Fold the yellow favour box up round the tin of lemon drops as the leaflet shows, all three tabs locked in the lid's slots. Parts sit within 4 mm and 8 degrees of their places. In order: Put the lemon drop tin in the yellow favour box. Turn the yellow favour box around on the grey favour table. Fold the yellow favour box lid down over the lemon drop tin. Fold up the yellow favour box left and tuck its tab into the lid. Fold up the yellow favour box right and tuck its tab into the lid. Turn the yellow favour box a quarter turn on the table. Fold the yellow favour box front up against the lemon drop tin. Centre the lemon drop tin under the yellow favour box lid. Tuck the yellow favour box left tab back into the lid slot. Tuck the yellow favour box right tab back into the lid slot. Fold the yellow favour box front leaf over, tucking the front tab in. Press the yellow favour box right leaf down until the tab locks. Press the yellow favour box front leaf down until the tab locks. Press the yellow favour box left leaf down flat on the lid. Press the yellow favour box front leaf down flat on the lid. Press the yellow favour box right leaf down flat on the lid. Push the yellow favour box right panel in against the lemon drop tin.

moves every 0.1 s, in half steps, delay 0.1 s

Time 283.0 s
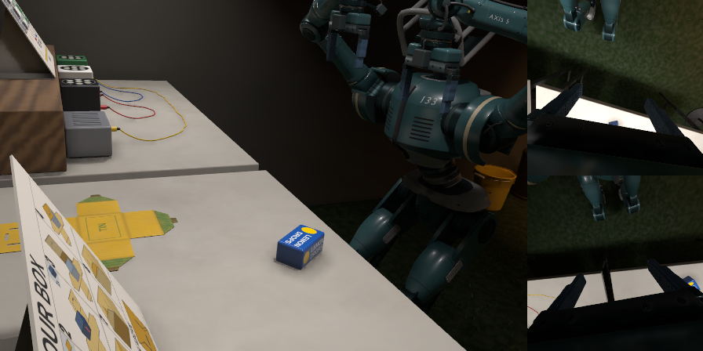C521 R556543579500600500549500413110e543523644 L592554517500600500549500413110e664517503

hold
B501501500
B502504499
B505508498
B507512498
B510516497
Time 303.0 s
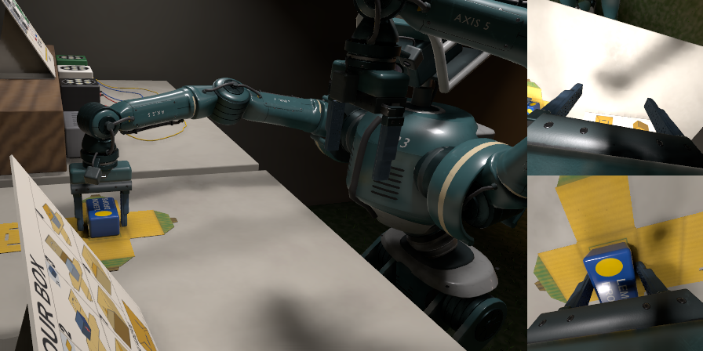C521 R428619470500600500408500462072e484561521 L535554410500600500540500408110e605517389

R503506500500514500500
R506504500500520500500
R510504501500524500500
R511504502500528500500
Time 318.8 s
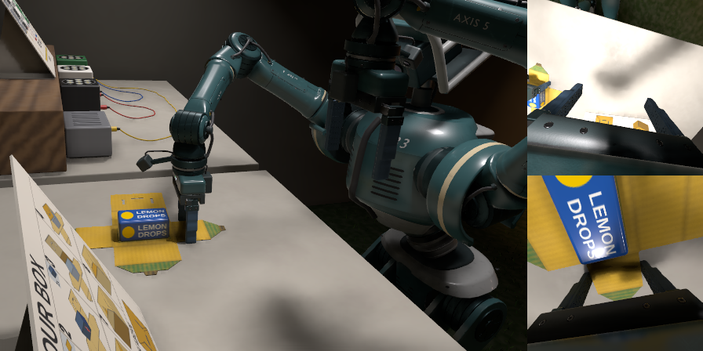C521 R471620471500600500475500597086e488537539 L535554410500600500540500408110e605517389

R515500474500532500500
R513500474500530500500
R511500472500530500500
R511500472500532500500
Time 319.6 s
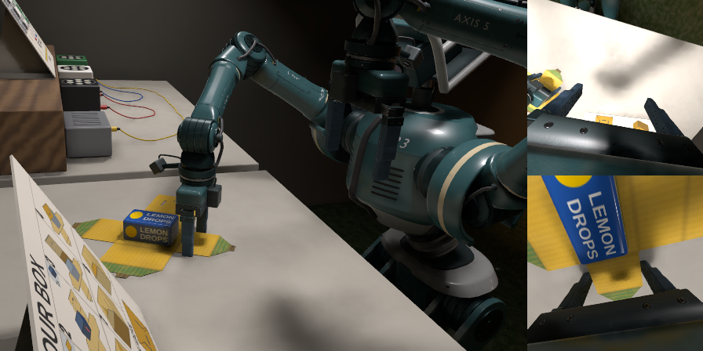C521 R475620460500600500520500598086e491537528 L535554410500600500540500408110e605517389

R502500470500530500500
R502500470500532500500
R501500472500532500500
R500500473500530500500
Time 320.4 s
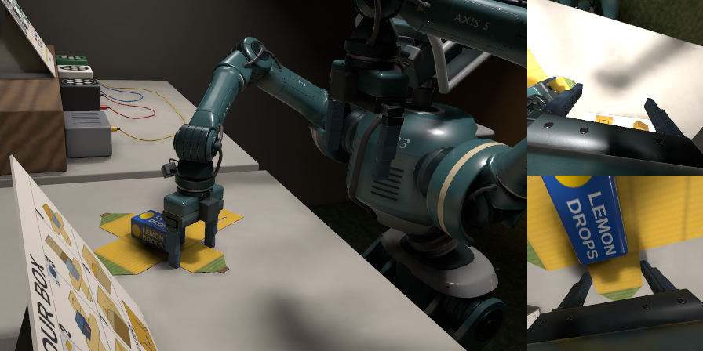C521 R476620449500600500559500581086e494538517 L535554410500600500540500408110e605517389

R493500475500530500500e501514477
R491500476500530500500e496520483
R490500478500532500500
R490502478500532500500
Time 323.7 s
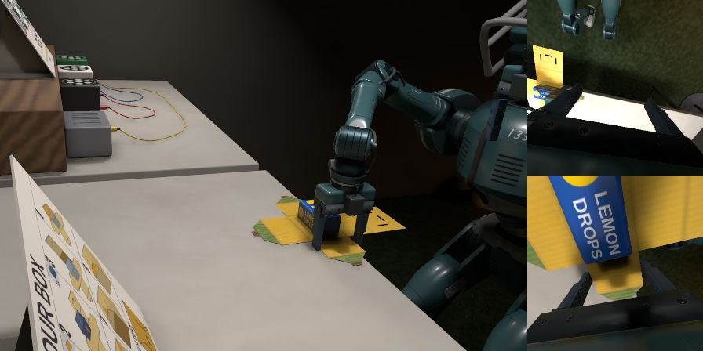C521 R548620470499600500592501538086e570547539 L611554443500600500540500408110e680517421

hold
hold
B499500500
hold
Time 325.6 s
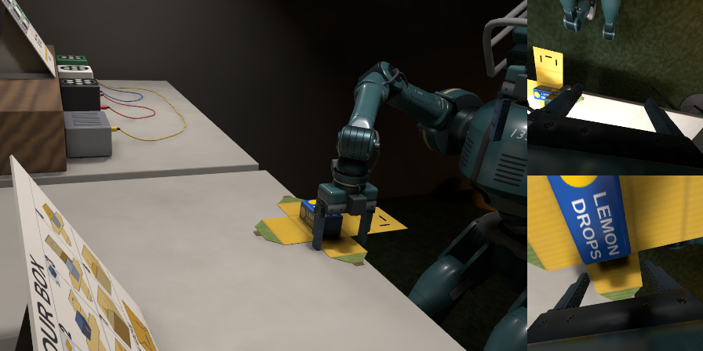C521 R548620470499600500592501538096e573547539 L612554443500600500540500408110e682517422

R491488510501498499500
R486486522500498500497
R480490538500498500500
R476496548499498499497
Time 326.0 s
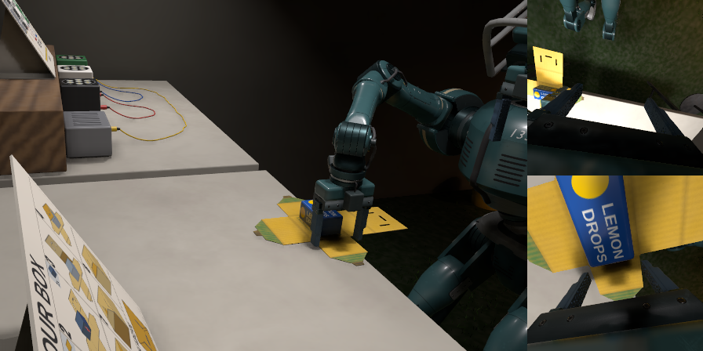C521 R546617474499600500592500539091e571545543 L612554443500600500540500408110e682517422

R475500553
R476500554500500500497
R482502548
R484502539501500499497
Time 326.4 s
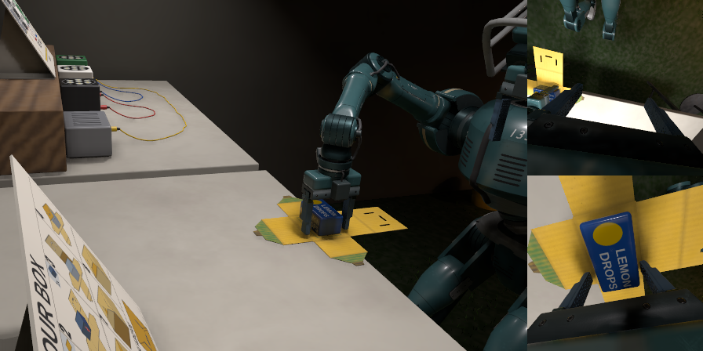C521 R541617483500600499592500540085e568543551 L612554443500600500540500408110e682517422

R489500528
R493500517500500500497
R498500509
R500500503501500501497
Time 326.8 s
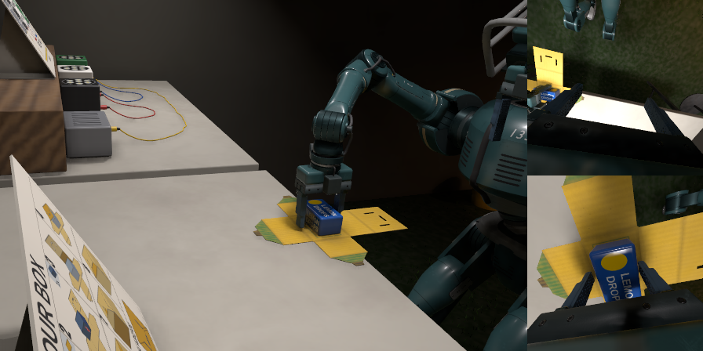C521 R539618490500600500592500540079e567542556 L612554443500600500540500408110e682517422

R500500500
R499500499500500500497
R500500500
R504498501500500500497
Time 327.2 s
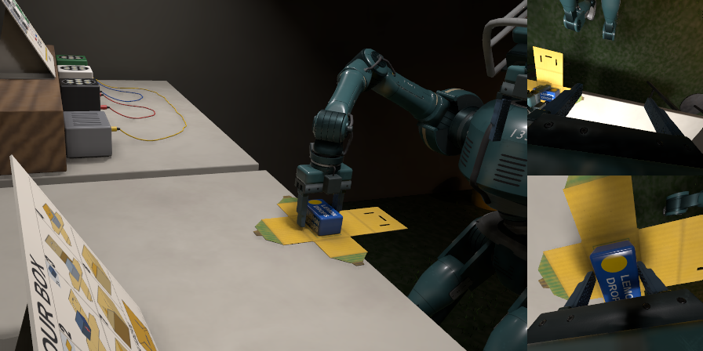C521 R538617490500600500592500540073e567542556 L612554443500600500540500408110e682517422

R507496501
R504496501500500500497
hold
hold
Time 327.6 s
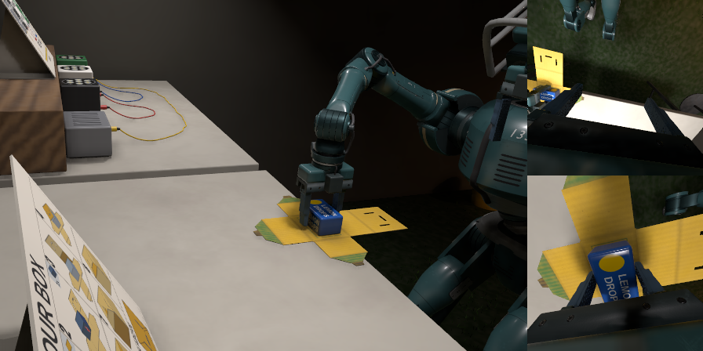C521 R539617490500600500592500540067e567542557 L612554443500600500540500408110e682517422

R501502499500500500497
hold
R500500500500500500497
R500500500
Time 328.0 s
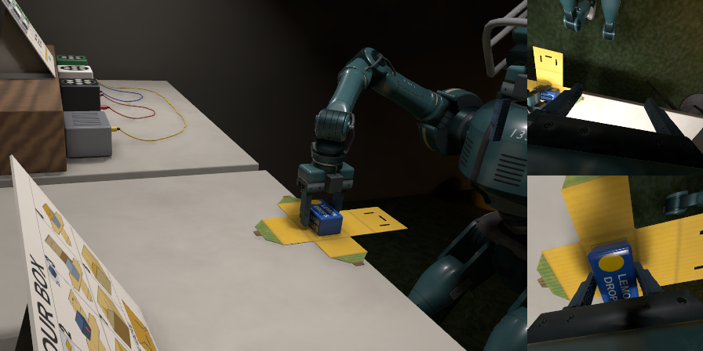C521 R539617490500600500592500540064e567542557 L612554443500600500540500408110e682517422

R500500500500500500497
hold
hold
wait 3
R500500500500500500503
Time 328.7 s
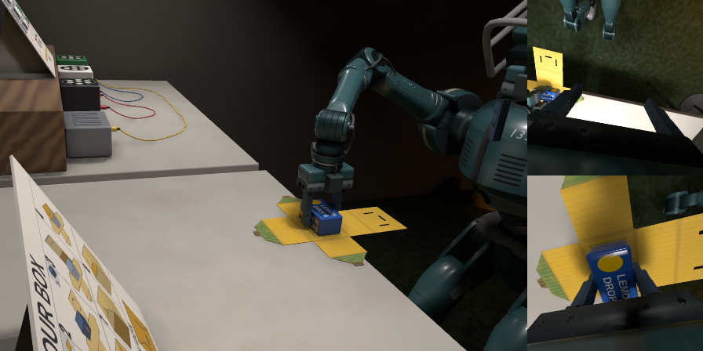C521 R539617490500600500592500540058e567542557 L612554443500600500540500408110e682517422

hold
R500500500500500500497
hold
hold
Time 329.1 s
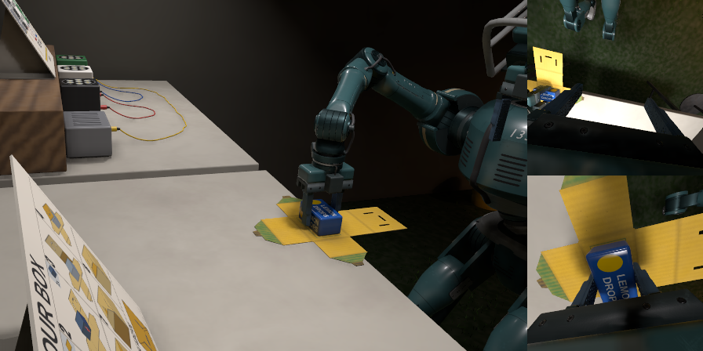C521 R539617490500600500592500540057e567542557 L612554443500600500540500408110e682517422

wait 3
R500500500500500500503
R497500500
R497500500500500500497
hold
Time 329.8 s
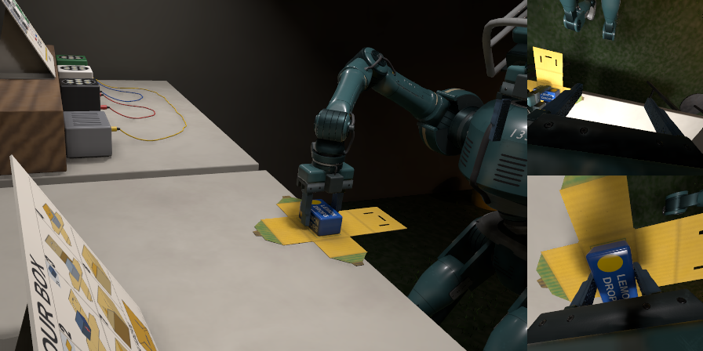C521 R539617490500600500592500540060e567542557 L612554443500600500540500408110e682517422

hold
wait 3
R500500500500500500503 L498500496499500504500
L495498488498500509500
R500500500500500500497 L491498476498498514500e520504496
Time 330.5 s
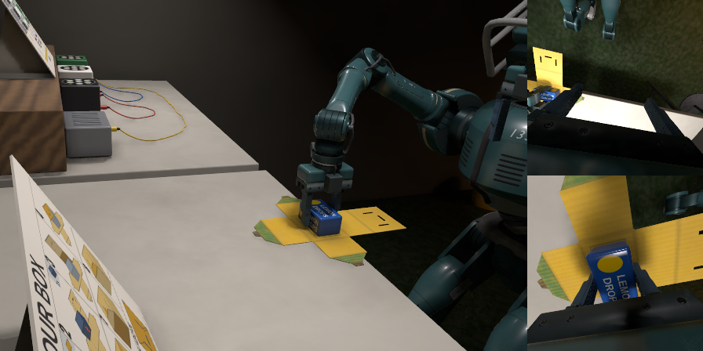C521 R539617490500600500592500540061e567542557 L612554443499600500540500408110e682517422

L488496468496498520500
L485494460493498526500e537512495
L481492452492498530500e544516493
L479488442489500536500e549520490
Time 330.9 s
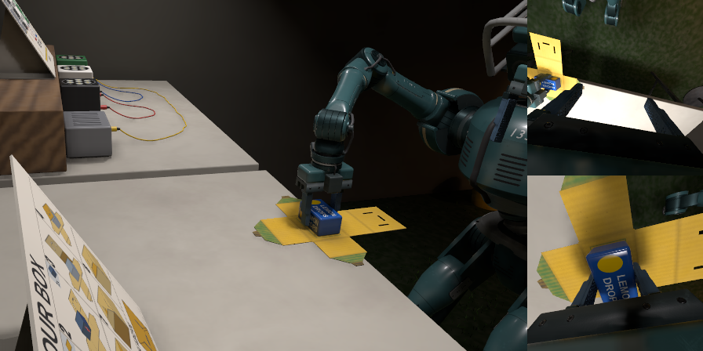C521 R539617490500600500592500540058e567542557 L609553437485599496541503409110e688519420

L479484433487502542500e554528487
R501502499500500500503 L477480429484504545500e557536487
L477474426482504548500e557542484
R500500500500500500497 L477468426478506552500e557548484
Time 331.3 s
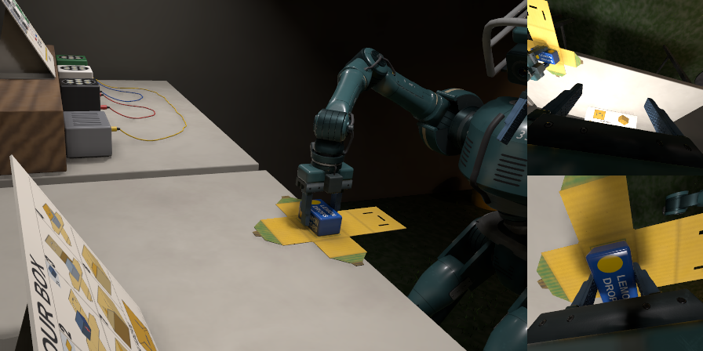C521 R539617490500600500592500540061e567542557 L605550423458590489538506408110e699525418

L479462428473510554500e556556482
L478458435471514554500e550566480
L476452446467518556500e541572478
L476446460462520558500e533578475
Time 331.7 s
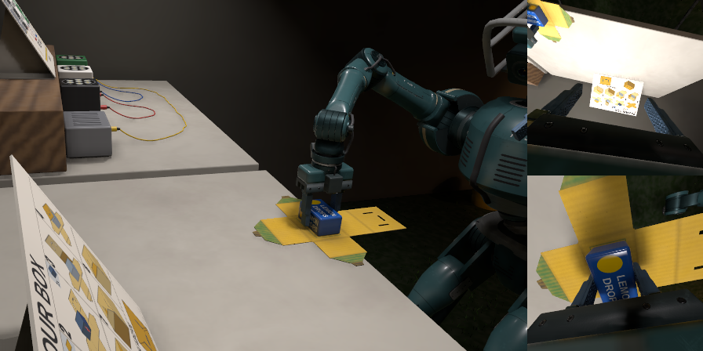C521 R539617490500600500592500540058e567542557 L600543409427565479530503405110e710536414

L474444475457522558500e522582472
R500500500500500500503 L468452485454524558500e508586470
R500500500500500500503 L461468492452524554500e494584471
R500500500500500500503 L458488503453522547500e481578470
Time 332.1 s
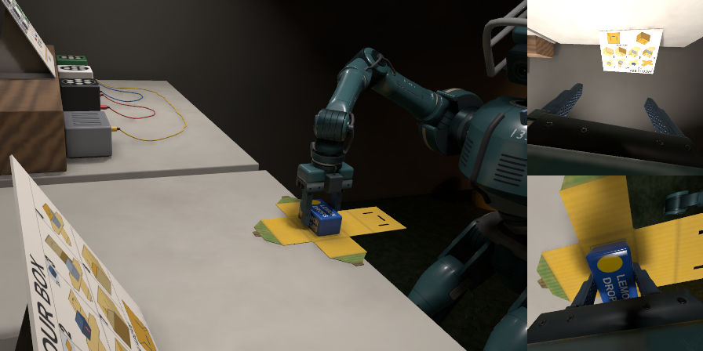C521 R539617490500600500592500540061e567542557 L594531402403517481515480403110e714557407

R499498499500500500497 L454504518451522540500e471570472
L450516538451526537500
R500504500 L449534548451526531500
L450550557452524527500e456552480
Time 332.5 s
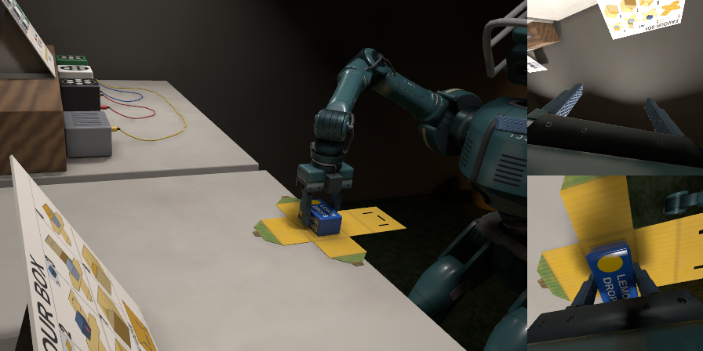C521 R539617490500600500592500540058e567542557 L584533407401485498509451413110e707571402

L451570561452524521500
L453588568453526517500
R500502500500500500503 L461598577453528514500
L470608588453530511500
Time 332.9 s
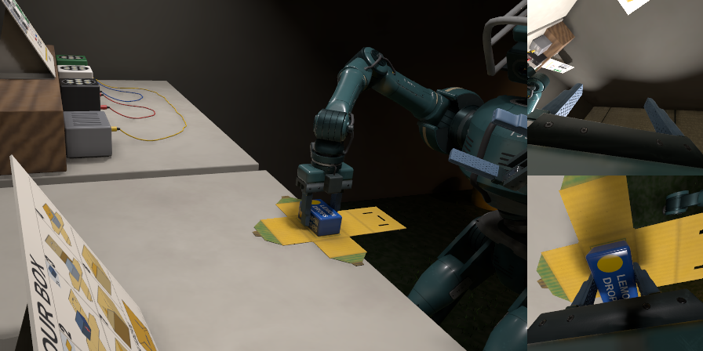C521 R539617490500600500592500540058e567541556 L575545419405474520505428431110e699578399

R500498500500500500497 L482612599455534511500
L495614605458538511500e459526495
L506612607461540511500
R500500500500500500497 L516606605462540509500e463516497
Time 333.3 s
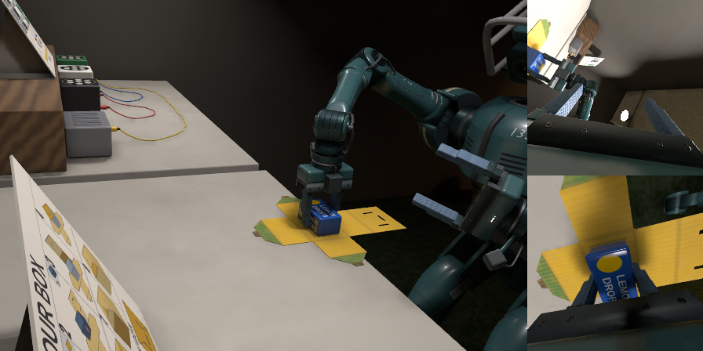C521 R539617490500600500592500540056e567542556 L571568439416478549499410457110e691585398

L527604599466538508500
R500500500500500500490 L535596590471538509500
R500500500500500500490 L539590580475538507500e470512500
R500500500500500500490 L541578568478534504500
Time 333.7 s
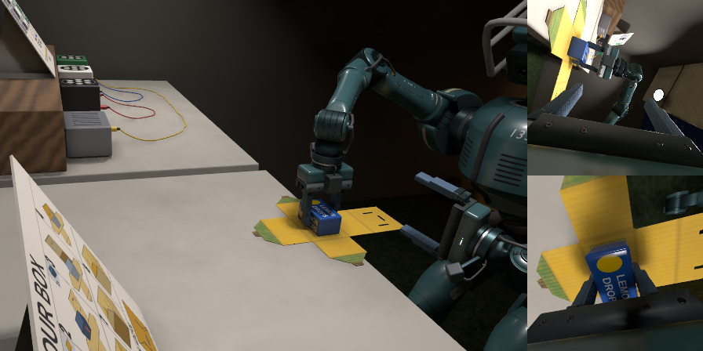C521 R539617490500600500592500540056e567542556 L576590459435487575498402481110e684589398

L540566557480530504500
R500500500500500500514 L537556546486526504500
L530546535489522504500e482502500
L524532524490516502500
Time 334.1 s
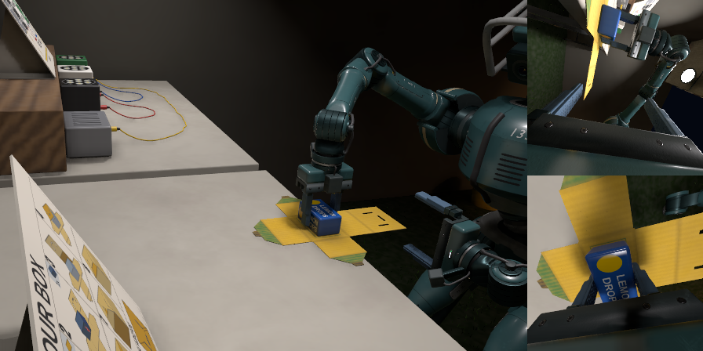C521 R539617490500600500592500540057e567542556 L584604472453496588499400495110e679591398

R500500500500500500497 L515518513
R500500500500500500497 L507508507497504500500
R500500500500500500497
R500500500500500500497
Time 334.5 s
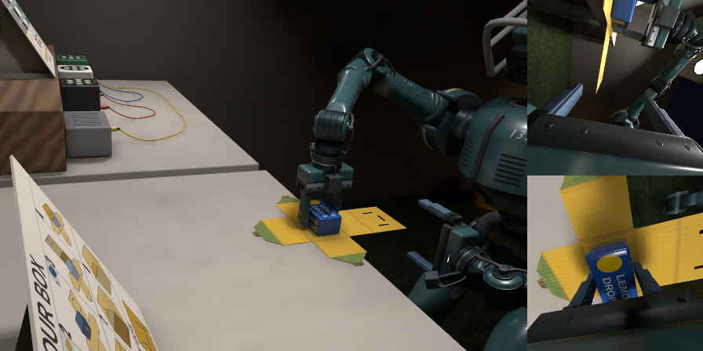C521 R539617490500600500592500540064e567542556 L588609475460500592500400500110e677591398

R500500500500500500497
R500500500500500500497
R500500500500500500497
hold
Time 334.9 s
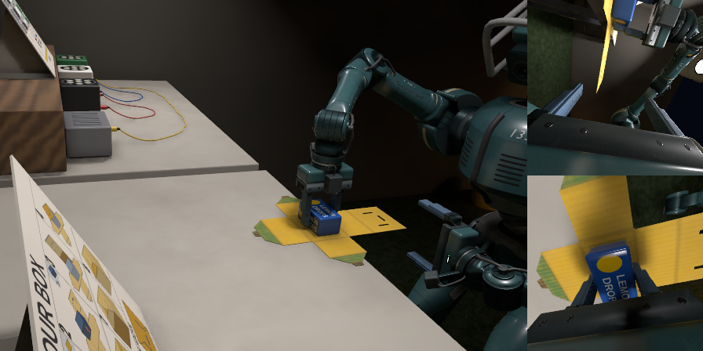C521 R539617490500600500592500540058e567542556 L588609475461500592500400500110e677591398

hold
L499504501500500500496
L497508503500500500484
L496516507
L494520513500500500477
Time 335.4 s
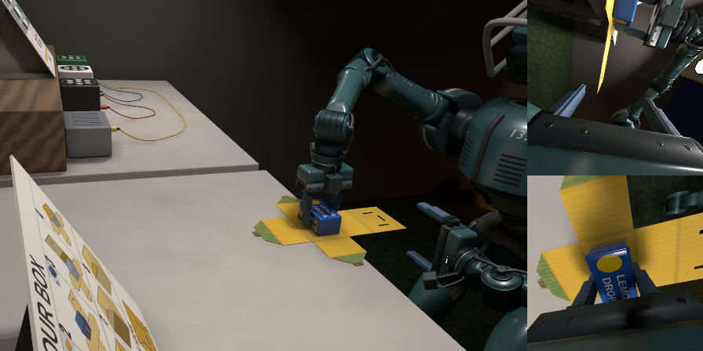C521 R539617490500600500592500540056e567542556 L588610476461500592500400500096e677591398

L491526519
L490528520500500500477
L490526523
L492520527500500500477
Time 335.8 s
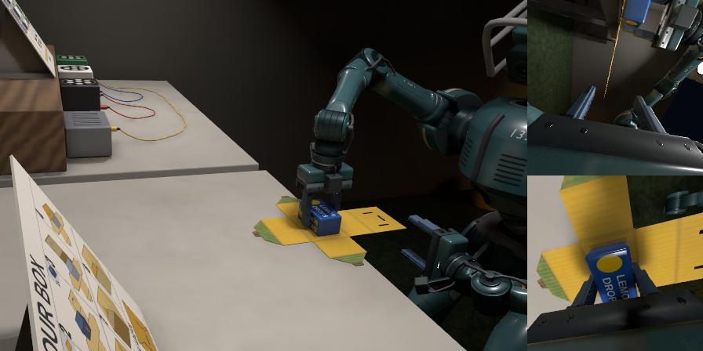C521 R539617490500600500592500540056e567542556 L586616480461500592500400500062e672596399

L490516529
L489512530500500500481
L488510529
L489506528500500500493
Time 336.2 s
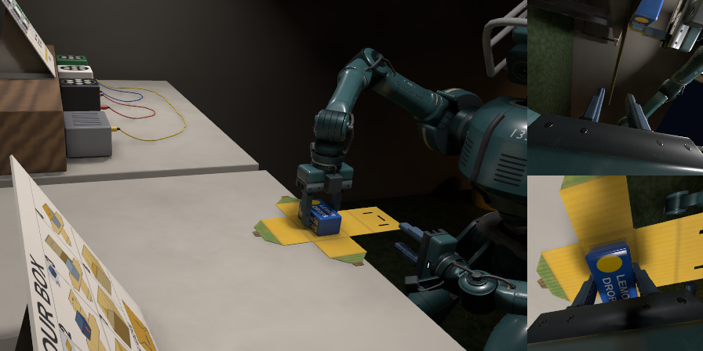C521 R539617490500600500592500540056e567542556 L583619487461500592500400500034e668599401

L491504519
L495500512
hold
hold
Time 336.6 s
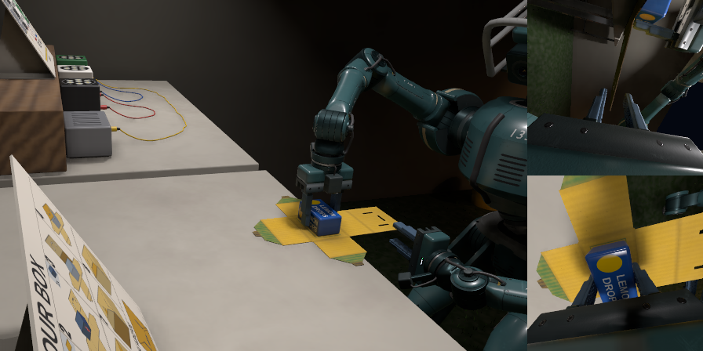C521 R539617490500600500592500540056e567542556 L582619489461500592500400500030e666600402

L500500500
hold
L500500500500500500503
L499500501
L496500504500500500497
L493500507
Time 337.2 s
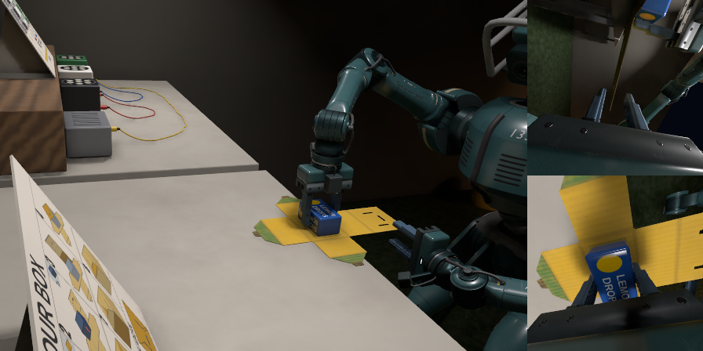C521 R539617490500600500592500540056e567542556 L582619490461500592500400500033e666600402

L492502509
L491502513500500500497
L491502516
L493500517500498500497
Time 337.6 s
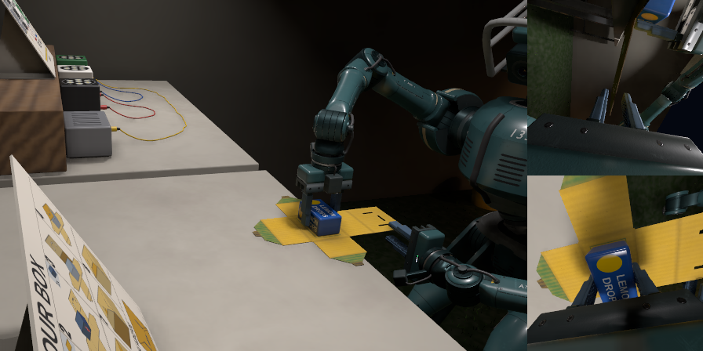C521 R539617490500600500592500540056e567542556 L580619492461500592500400500025e664601403

L494500513
L495500509500500500497
L496502504
L499500501500500500497
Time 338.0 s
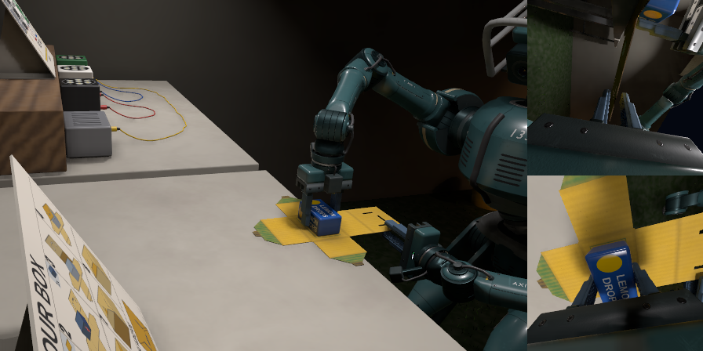C521 R539617490500600500592500540056e567542556 L579620495460500592500400500019e661602404

L500500500
L500500500500500500497
hold
L500500500500500500497
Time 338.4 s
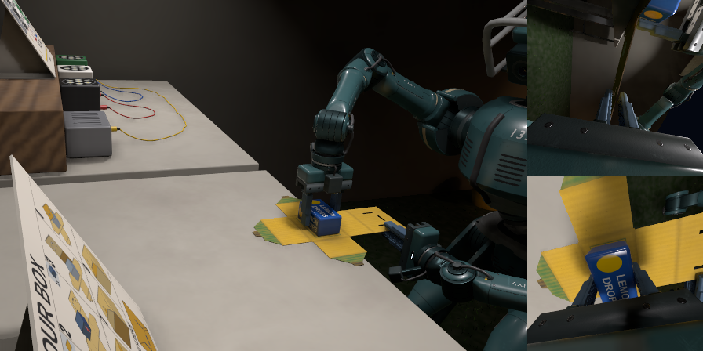C521 R539617490500600500592500540056e567542556 L579620495460500592500400500013e661603404

hold
L500500500500500500497
hold
hold
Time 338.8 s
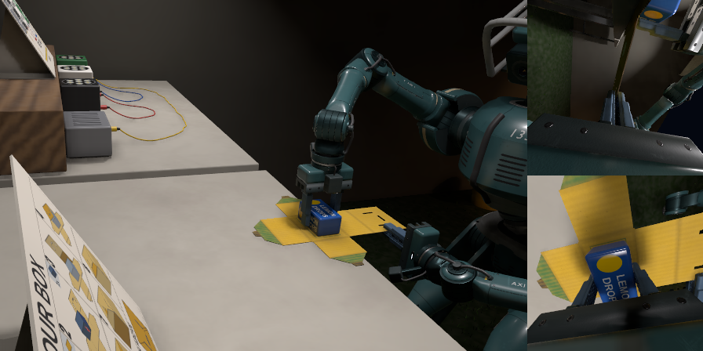C521 R539617490500600500592500540056e567542556 L579620495460500592500400500004e661603404

L500500500500500500497
hold
hold
hold
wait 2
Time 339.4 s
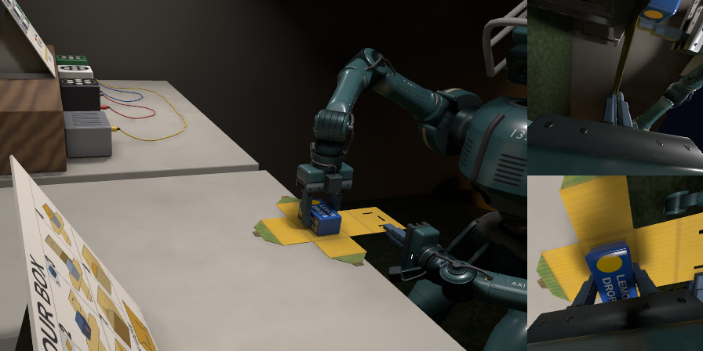C521 R539617490500600500592500540056e567542556 L579620495460500592500400500000e661603404

R499500499
hold
R499500499
R499500499500500500516
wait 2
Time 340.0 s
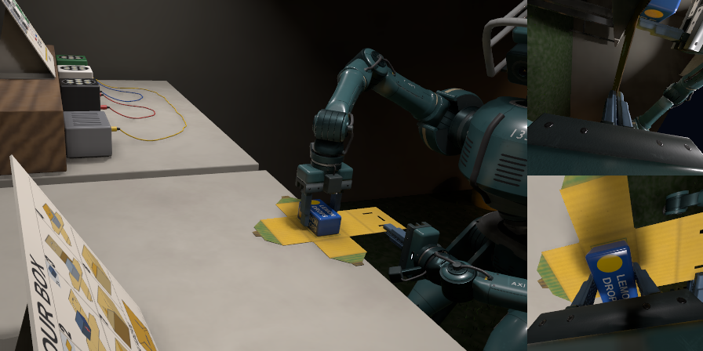C521 R539617489500600500592500540067e567542556 L579620495460500592500400500000e661603404

hold
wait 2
R500492500
R499480501
R496462507
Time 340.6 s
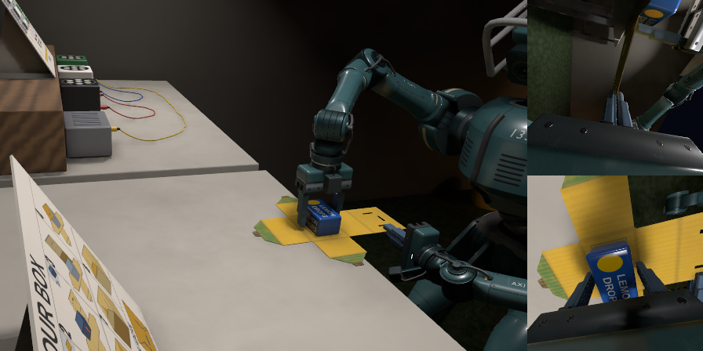C521 R539617489500600500592500540073e567542556 L579620495460500592500400500000e661603404

R497448516499500501497
R489436530497500503500 L500494500501500496500
R481434545498500506497 L500490500502500494500
R474444565498500506500 L499486501504500490500
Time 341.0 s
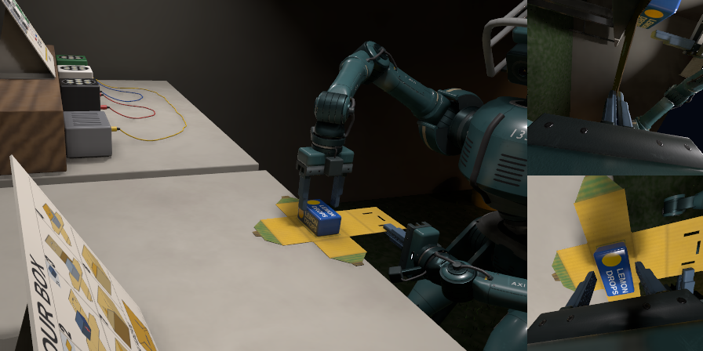C521 R538607493499600499592502540070e568537561 L579619495460500592499400500000e661602403

R469458580496500507497 L499482501508500485500
R467466586496500507500e498490587 L497478500510500480500
R467470583498500509497 L497476500510500477500
R465472581498500509500 L496474499510502474500
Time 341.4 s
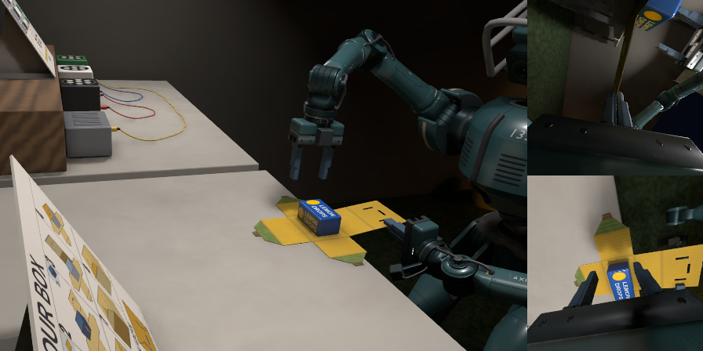C521 R532597508494600496592507539064e569532576 L579616495460500592489401495000e661600403

R464474583498500509497 L494472498511502472500e490468494
R465472584496500507500e506510578 L493472496512500471500
R467468586496500507497e505520579 L491474495513500474500
R468470587498500509500 L487476494513500474500
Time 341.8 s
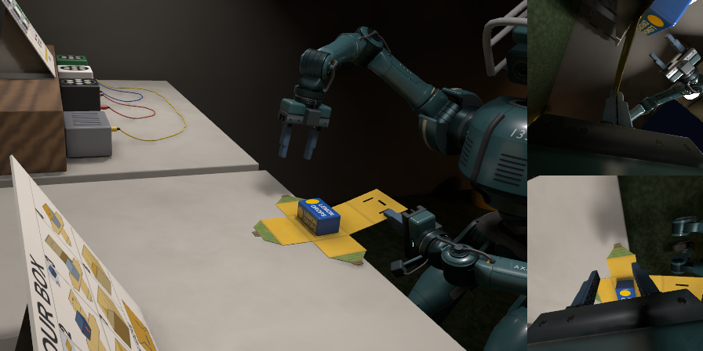C521 R524591525488599494591514539058e570532593 L578610494461500592469406487000e659594401

R467472588498500509497 L486474495511500472500
R468478587499500507500 L486474495511500472500
R468480584498500506497 L484474494512500471500
R473484572498500506500e512524553 L485476492514500472500
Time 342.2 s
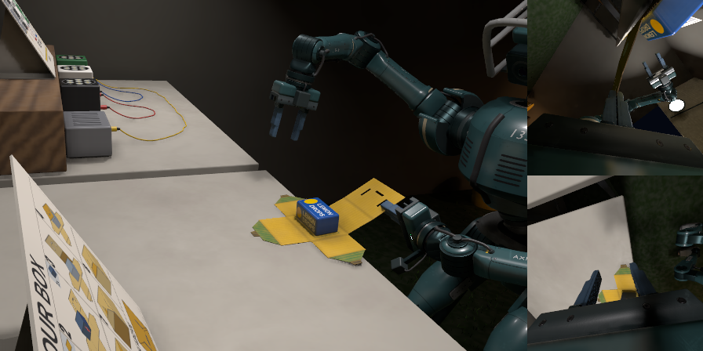C521 R518585543482598491590520539052e573535608 L575605493461500592451415479000e657589401

R479486559498500506497 L485476492513500474500
R485492541499500504500 L483478493511500472500
R489492525500500503497 L480480493511500472500
L481482491511500472500
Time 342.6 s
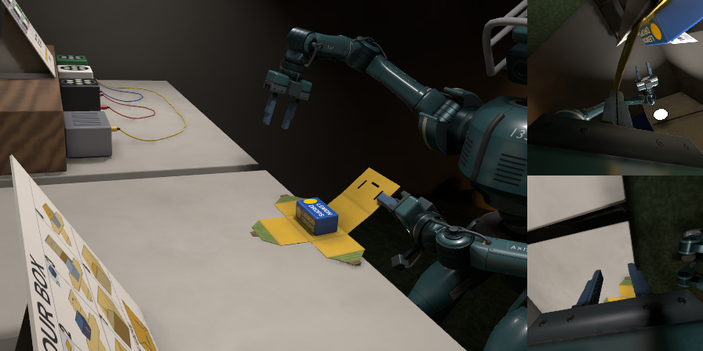C521 R513582556478597489589524539046e575539617 L571600492461500592435429472000e654585401

R499500504500502500497 L481482491513498474500
L480484493511498472500
R500500500500500500497 L478486491512500471500
L477486490512500471500
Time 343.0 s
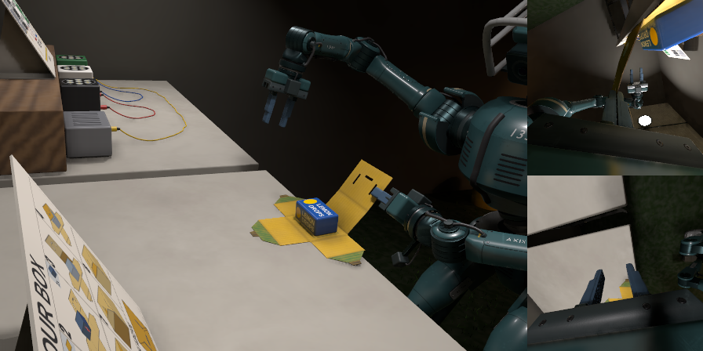C521 R513582557478597490589525538040e576539617 L567596490460500592423446467000e652581401

R499500499500500500497 L477488490511500472500
R500500500 L475488489513498474500
R500500500500500500497 L472490486513498474500e481478507
L472492486511500472500
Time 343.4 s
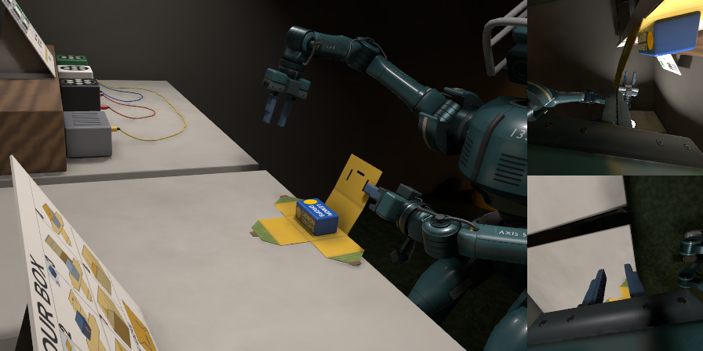C521 R512582557478597490589525538034e576539617 L562593488461500592414466463000e648577402

L474492487511500472500
L475494489512500471500
L475496489512498471500
L475498489511498472500
